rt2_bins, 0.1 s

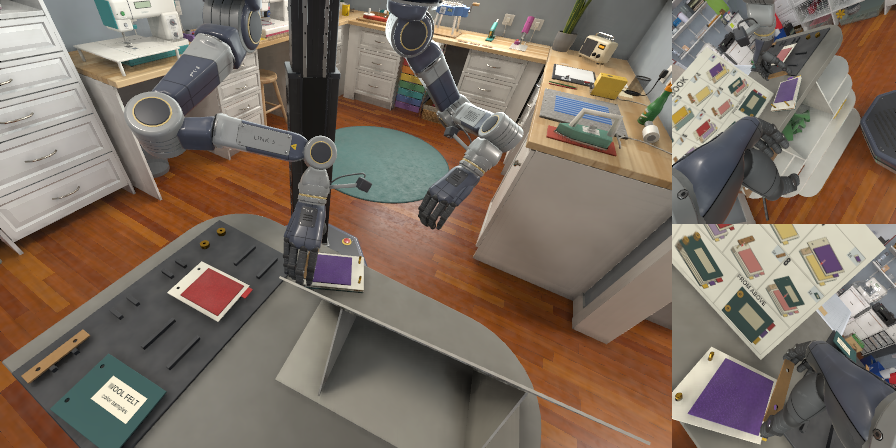R 472 -89 65, 0 0 -100, 93 -38 0, 96, tips 14 -11 123, 22 100 125, 4 101 125, -13 94 121, -28 95 107. L 404 230 104, 0 0 -100, -37 93 0, 41, tips 15 -19 124, 21 -75 125, 4 -74 125, -12 -75 121, -28 -76 109. Base. Camera 901 -167 597, -70 20 -69, 21 97 7

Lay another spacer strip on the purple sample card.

0 130 147 128 128 128 131 39 128 128 128 128 128 128 128 128 128 128 128 128 128 128 128 128 128 128 128 128 128 148 128 128 128 128 128 128 128 128 128 128 128 128 128 128 128 128 128 128
